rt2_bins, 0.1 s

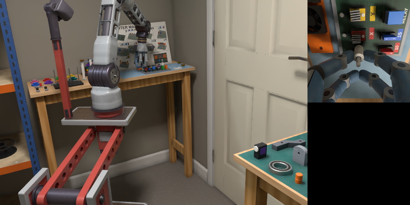R 782 -85 892, -6 13 -99, -82 -57 -3, 10, tips 18 -13 146, 18 14 146, -18 6 145, -18 -6 145. Base. Camera -1072 -509 1272, 93 18 -32, 17 -98 -6

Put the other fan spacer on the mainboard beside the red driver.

0 128 128 128 128 128 128 255 128 126 129 128 133 130 128 132 130 128 125 130 128 128 128
